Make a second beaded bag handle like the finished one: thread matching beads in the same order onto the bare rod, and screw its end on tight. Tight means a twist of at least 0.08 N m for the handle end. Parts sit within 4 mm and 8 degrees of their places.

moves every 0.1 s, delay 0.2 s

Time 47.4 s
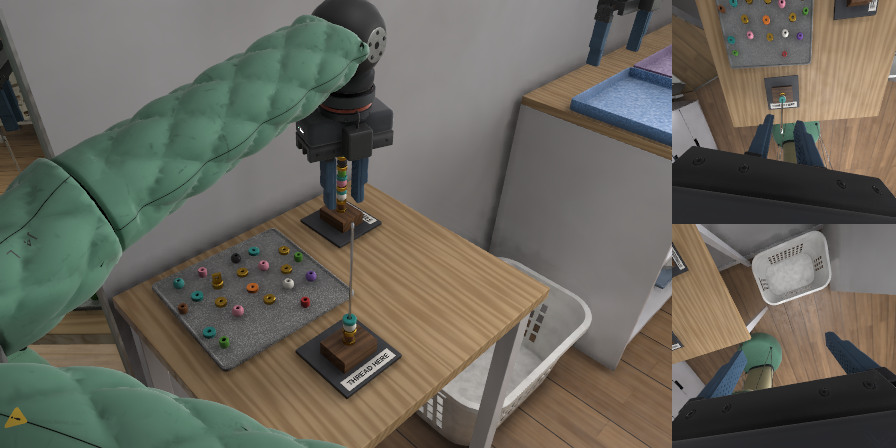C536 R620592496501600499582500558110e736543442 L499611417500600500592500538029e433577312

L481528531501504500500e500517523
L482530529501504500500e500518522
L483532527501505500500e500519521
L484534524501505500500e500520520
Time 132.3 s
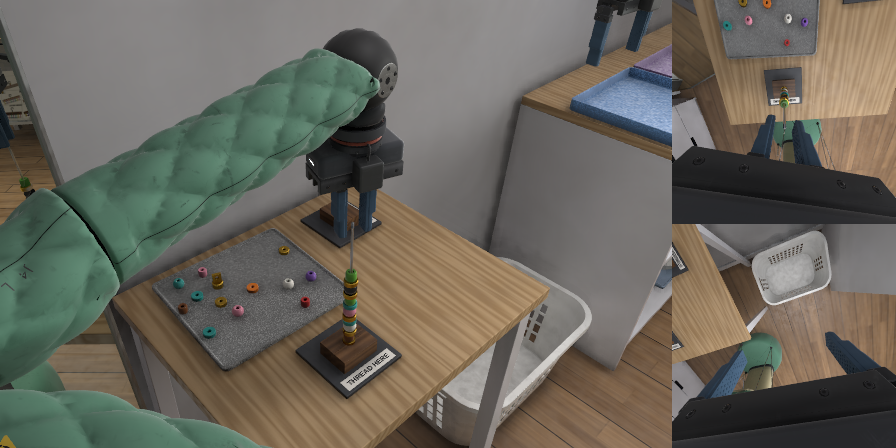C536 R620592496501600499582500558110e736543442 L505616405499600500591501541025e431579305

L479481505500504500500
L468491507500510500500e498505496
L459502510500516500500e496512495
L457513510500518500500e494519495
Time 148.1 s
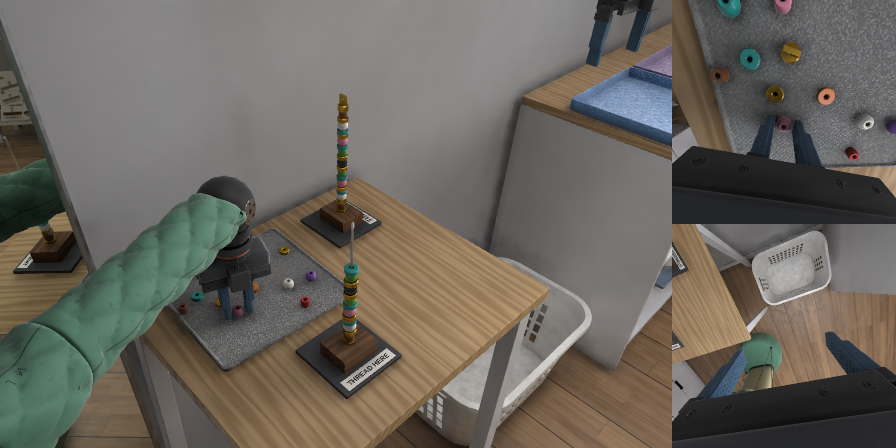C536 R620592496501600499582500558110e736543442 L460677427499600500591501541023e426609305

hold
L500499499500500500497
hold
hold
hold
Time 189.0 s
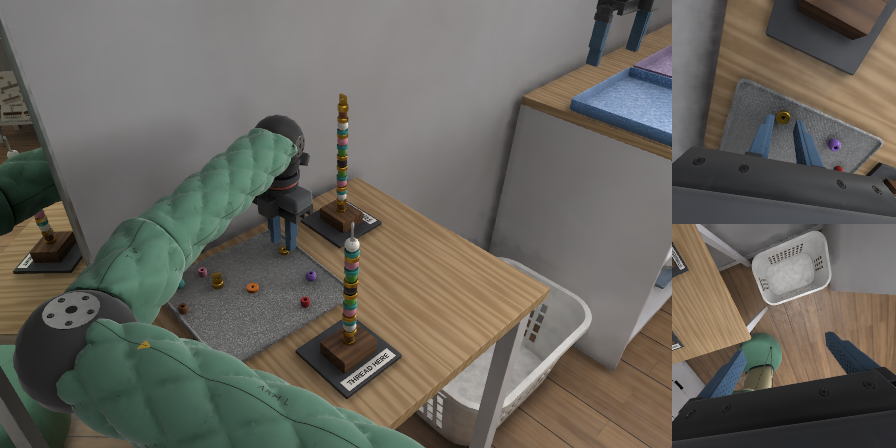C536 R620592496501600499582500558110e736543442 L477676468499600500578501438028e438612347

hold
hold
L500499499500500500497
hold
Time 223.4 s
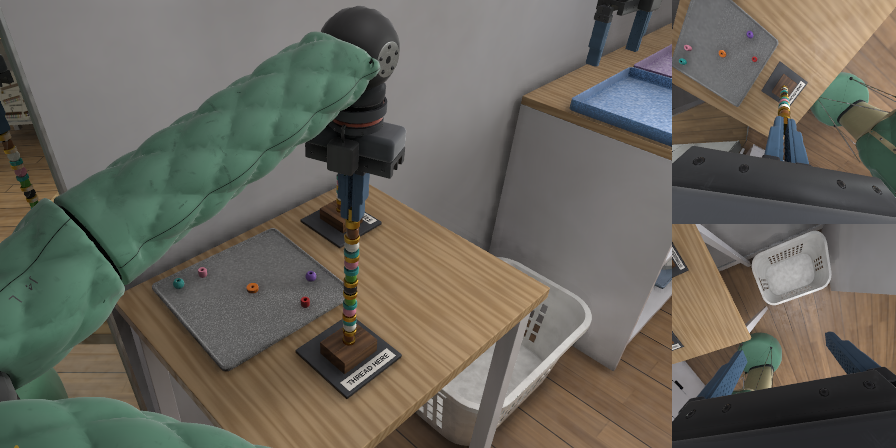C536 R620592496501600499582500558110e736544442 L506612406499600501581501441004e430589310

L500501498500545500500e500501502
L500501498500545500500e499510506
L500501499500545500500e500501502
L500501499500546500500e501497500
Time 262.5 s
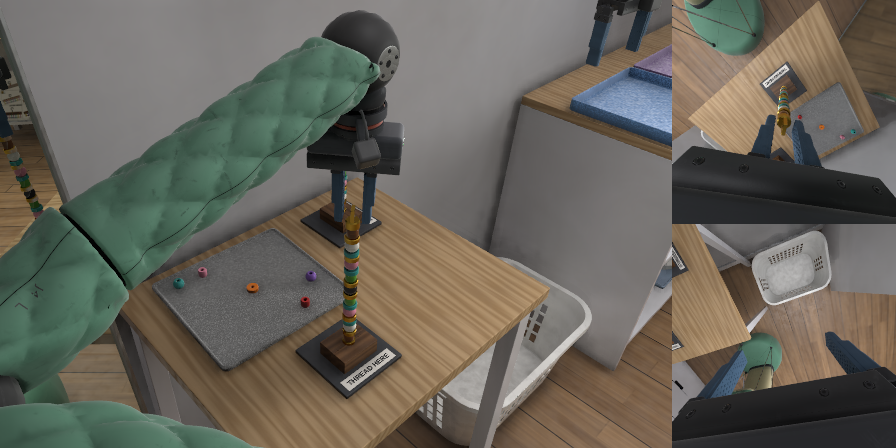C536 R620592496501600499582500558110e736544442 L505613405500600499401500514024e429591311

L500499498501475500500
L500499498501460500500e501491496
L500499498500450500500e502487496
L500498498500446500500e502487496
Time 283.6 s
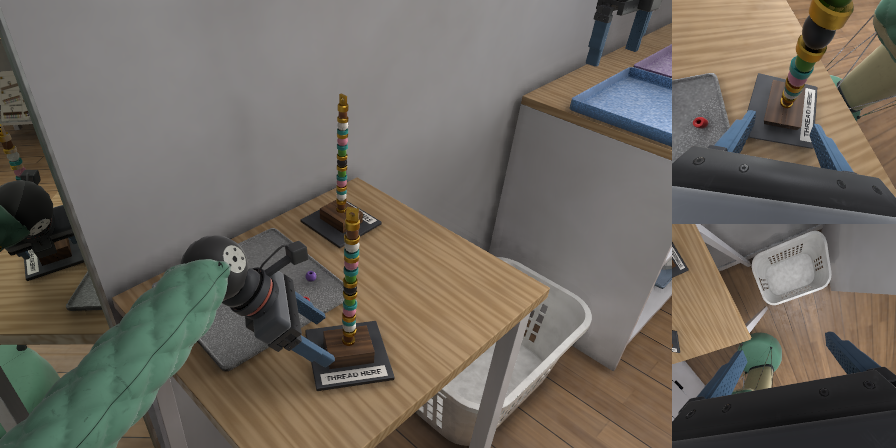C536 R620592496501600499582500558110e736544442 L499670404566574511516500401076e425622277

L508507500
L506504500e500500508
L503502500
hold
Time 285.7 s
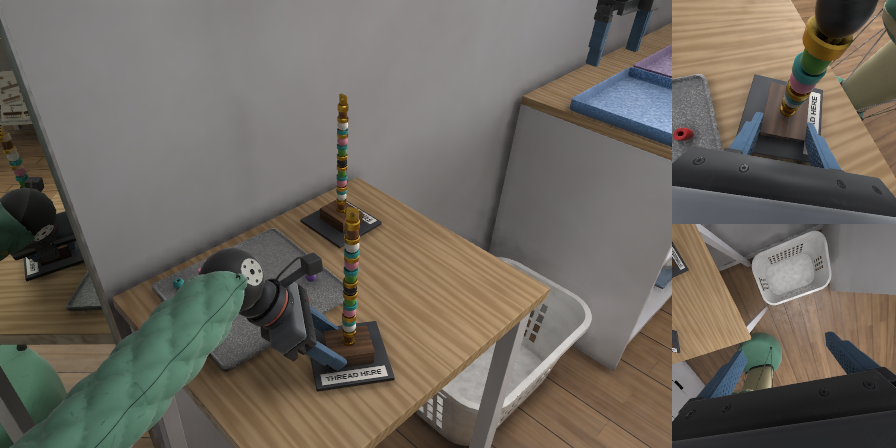C536 R620592496501600499582500558110e736543442 L502674404566574511517500401056e425623279

L500498498500491500500
L501498498500487500500
L500498498500485500500
L500498497500484500500
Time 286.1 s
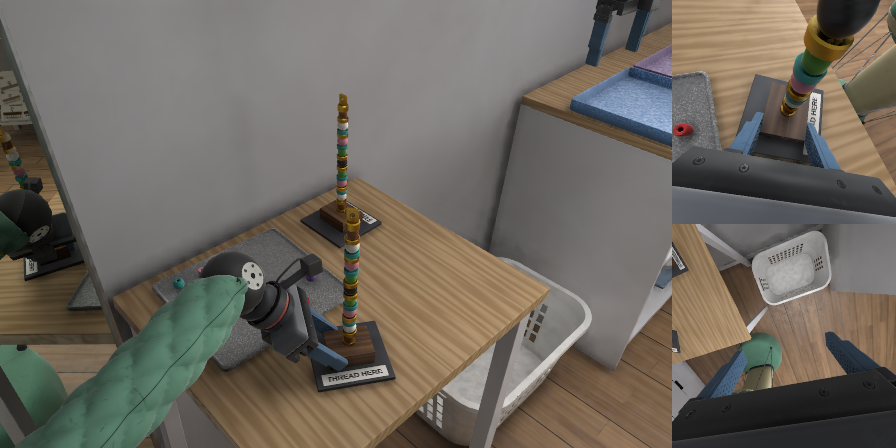C536 R620592496501600499582500558110e736543442 L502674404565574517525500403056e425623275

L500498498501484500500
L500498498501484499500e502496486
L501498498500484499500
L500498497500485500500
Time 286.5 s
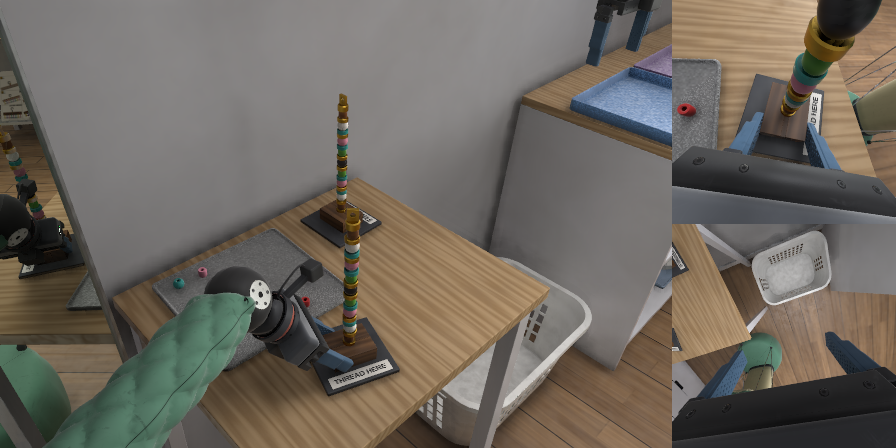C536 R620592496501600499582500558110e736543442 L502674403559574531546500411056e426622268

L501498498500486500500
L500498499500489500500
L500498499500491500500
L500498500501493500500
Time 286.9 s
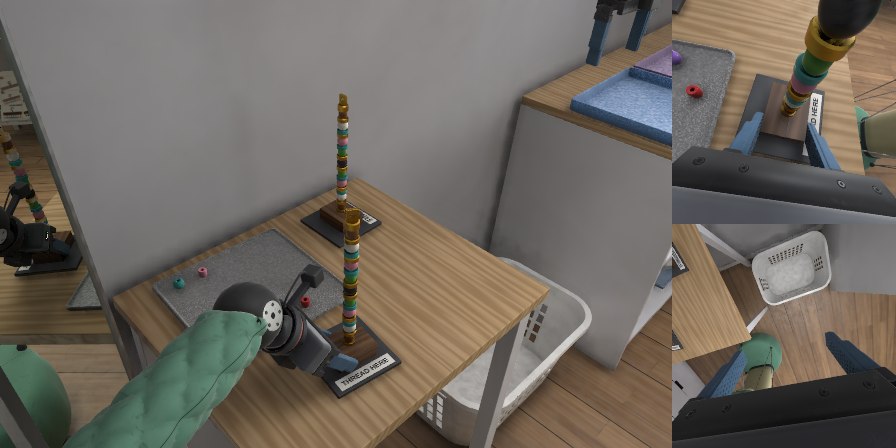C536 R620592496501600499582500558110e736544442 L503674403552575541562500422056e427621264

hold
hold
hold
L500498499500499500522
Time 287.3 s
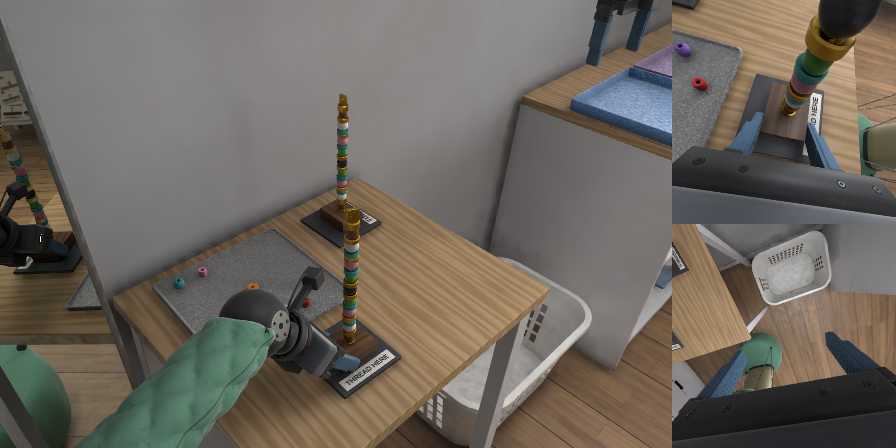C536 R620592496501600499582500558110e736544442 L503674403550574545566500425056e427621262

hold
hold
hold
L499497498
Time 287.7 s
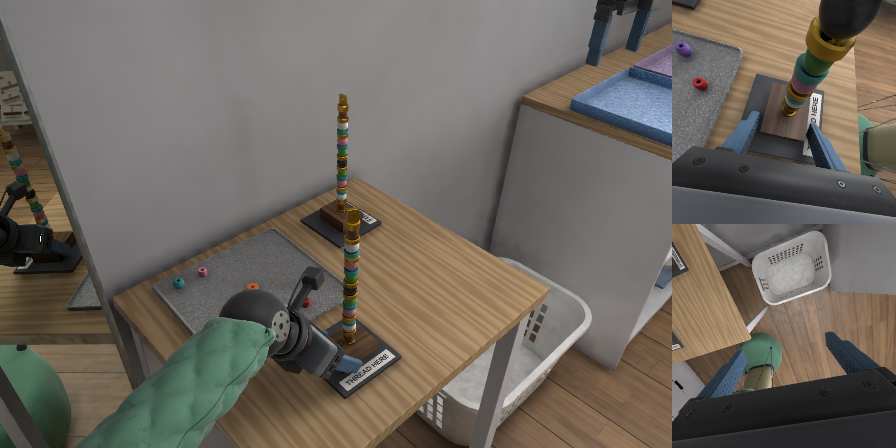C536 R620592496501600499582500558110e736544442 L503674403550574545567500426078e427621262

L497494497
L494488494
L490483491
L486478488500500500505
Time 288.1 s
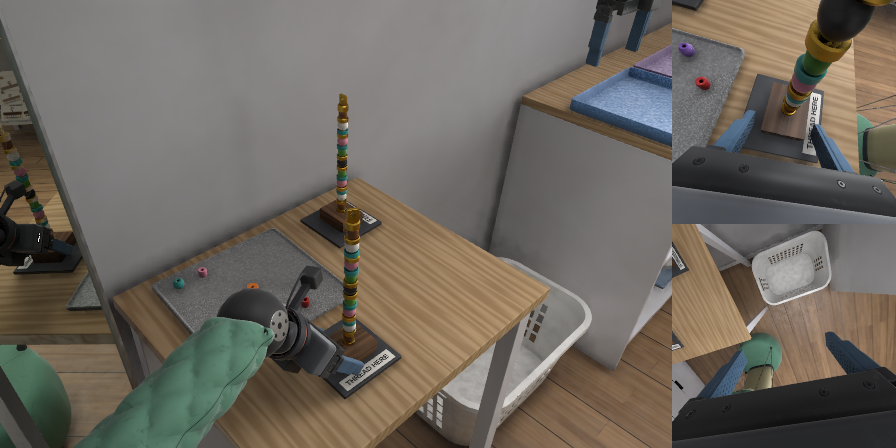C536 R620592496501600499582500558110e736544442 L502672402550574545567500426078e428620260

L483472486e504491482
L481469486499500502511
L481468488496500505500
L481467489493500507509
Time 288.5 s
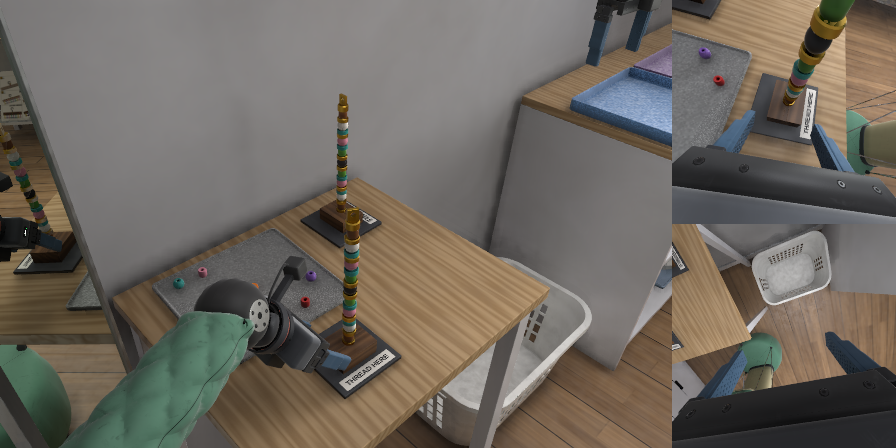C536 R620592496501600499582500558110e736543442 L494661396549575545567500426089e430616251

L482467492492500508500
L483467494492500509509
L484465496492500509500e496482515
L486466498492500509503e496480519
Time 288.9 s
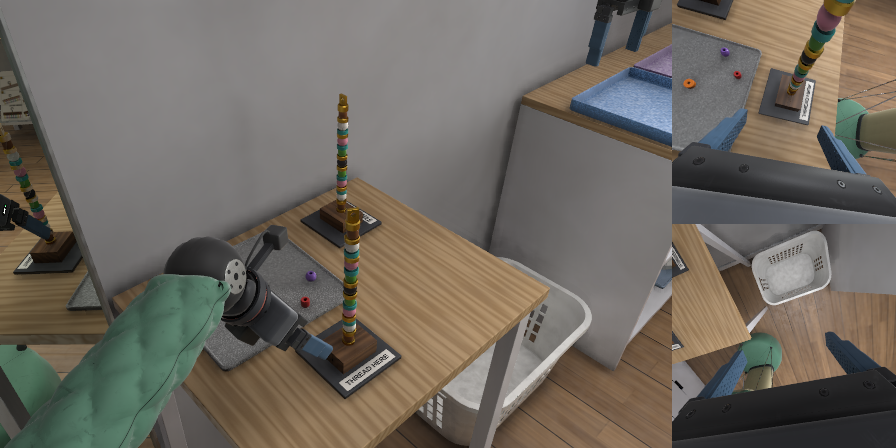C536 R620592496501600499582500558110e736543442 L486649393541583538567500426107e430611252

L488467499492500509500
L491472499491500509500
L493476500491500509500
L496484500492501509500
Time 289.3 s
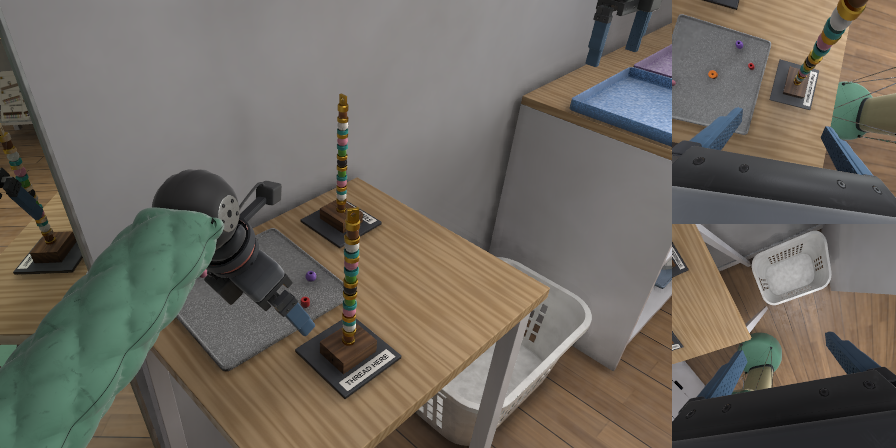C536 R620592496501600499582500558110e736544442 L480635392529592527567500426110e428603259

L497489499492500509500
L498494498494500507500
hold
L500498498
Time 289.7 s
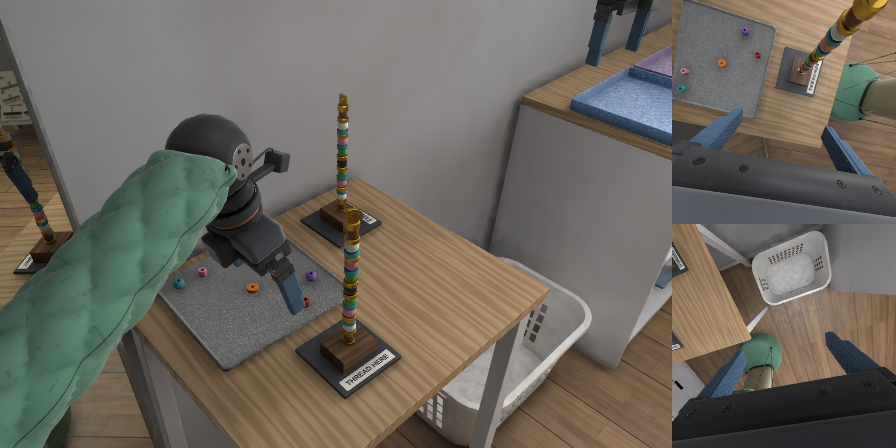C536 R620592496501600499582500558110e736543442 L479629392517597516567500426110e428598267

hold
hold
hold
hold
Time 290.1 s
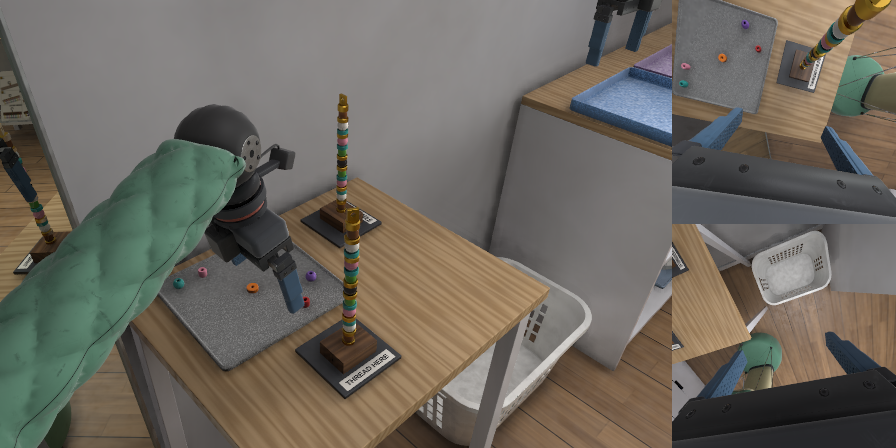C536 R620592496501600499582500558110e736544442 L478629392516598515567500426110e428598267

L501499500
hold
hold
hold
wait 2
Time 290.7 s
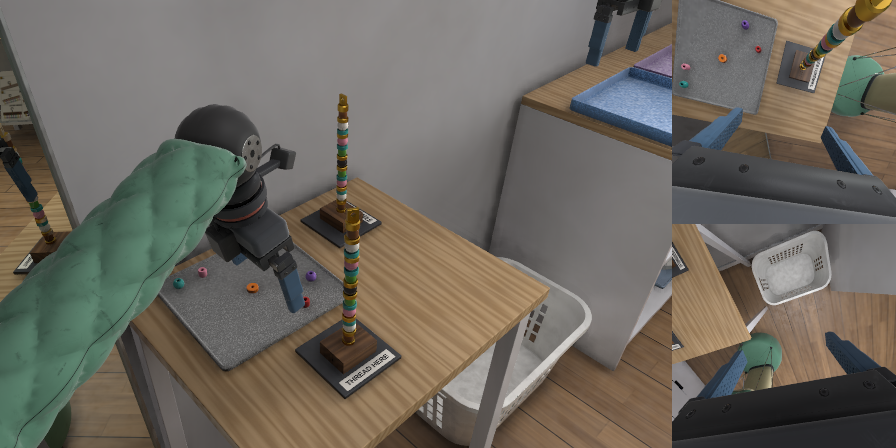C536 R620592496501600499582500558110e736544442 L479629392516598515567500426110e428598268

hold
hold
hold
hold
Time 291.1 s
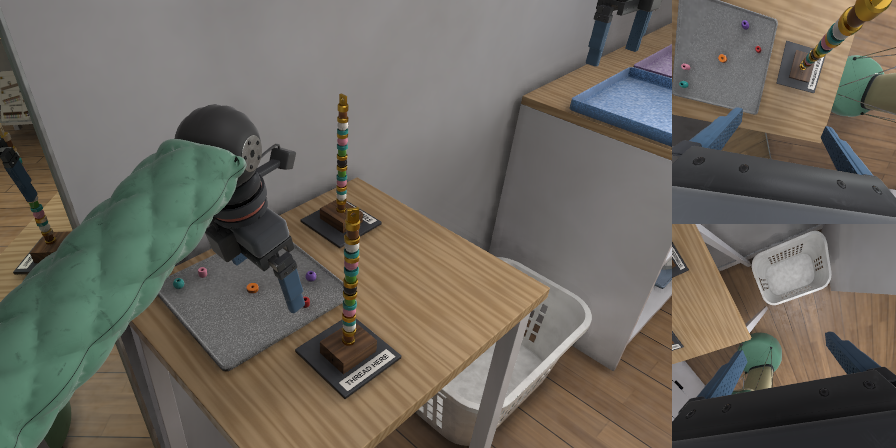C536 R620592496501600499582500558110e736544442 L479629392516598515567500426110e428598268

hold
hold
hold
hold
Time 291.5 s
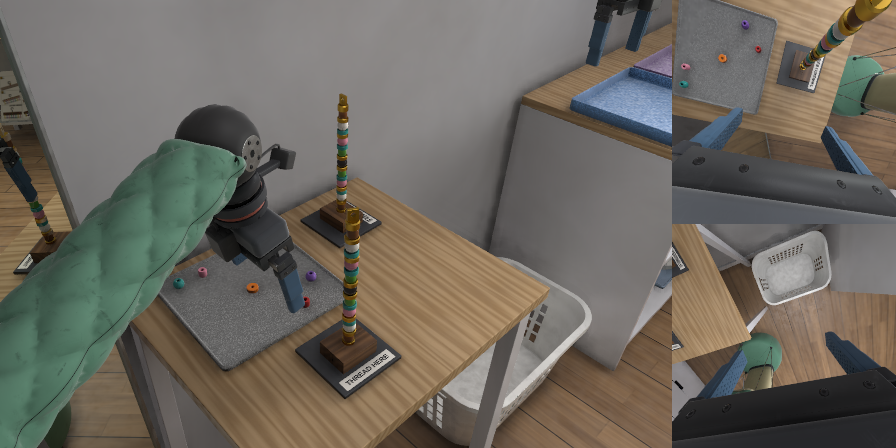C536 R620592496501600499582500558110e736544442 L479629392516598515567500426110e428598268

done
